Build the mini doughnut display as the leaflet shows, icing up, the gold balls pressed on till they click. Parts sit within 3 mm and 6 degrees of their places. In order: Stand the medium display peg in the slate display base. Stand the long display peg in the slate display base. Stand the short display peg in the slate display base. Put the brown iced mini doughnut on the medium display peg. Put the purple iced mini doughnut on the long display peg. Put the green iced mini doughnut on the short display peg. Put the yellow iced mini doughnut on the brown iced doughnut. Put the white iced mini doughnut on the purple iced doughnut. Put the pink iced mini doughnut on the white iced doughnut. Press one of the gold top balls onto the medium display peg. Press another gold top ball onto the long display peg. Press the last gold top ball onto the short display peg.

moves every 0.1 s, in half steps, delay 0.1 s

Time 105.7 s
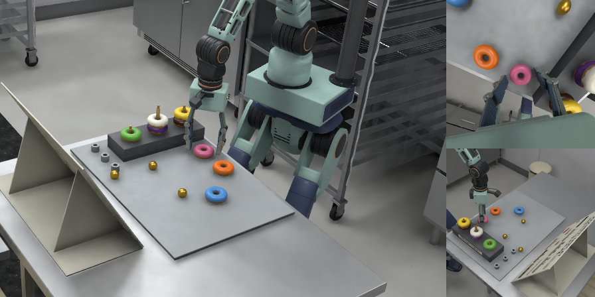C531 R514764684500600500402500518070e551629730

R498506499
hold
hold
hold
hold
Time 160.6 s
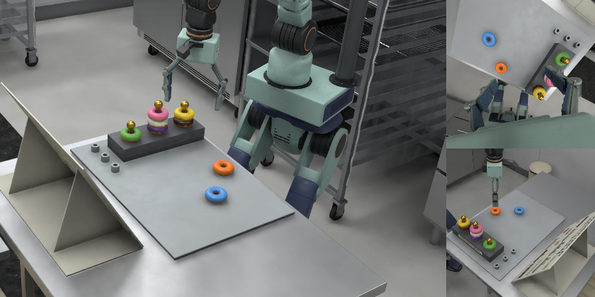C531 R506722668499600500402499518120e556626735

R554496482501500498511
R548498485
R537498489500500500505
R525498493
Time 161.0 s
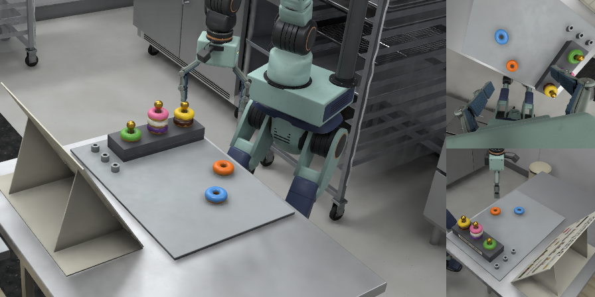C531 R517721665500600500402500518136e560625736

R515500493
R508500496
hold
hold
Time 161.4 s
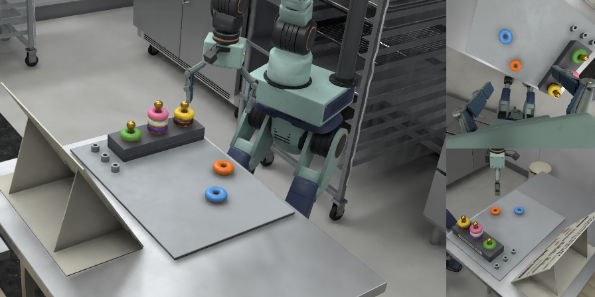C531 R520721664500600500402500518138e561624737

hold
hold
hold
hold
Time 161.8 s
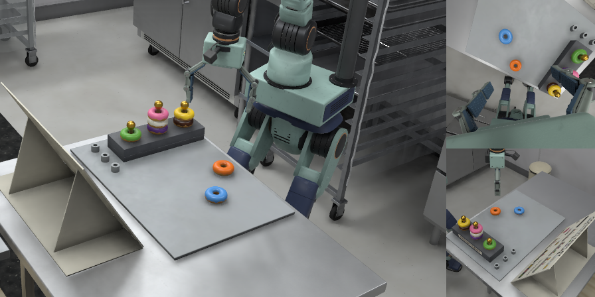C531 R520721664500600500402500518138e561624737

hold
hold
hold
hold
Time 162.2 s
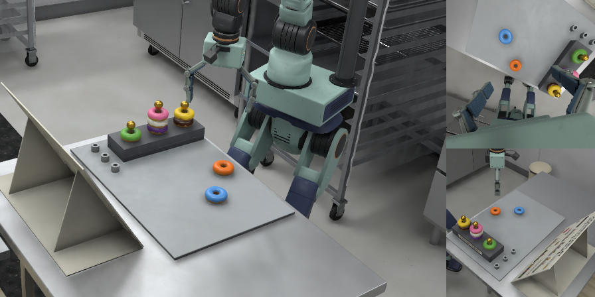C531 R520721664500600500402500518138e561624737

done
